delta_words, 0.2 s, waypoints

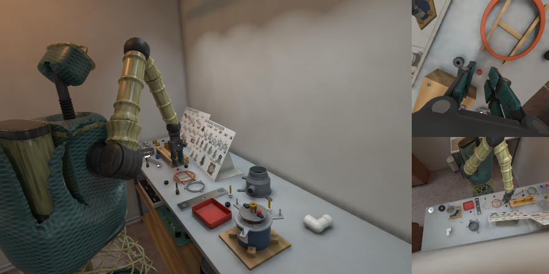R -218 606 1350, 0 100 -1, -73 0 -68, 30. Base. Camera 667, -2 32 95, 100 7 0

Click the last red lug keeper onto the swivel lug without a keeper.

R down 2 tipaway 0 B500500500
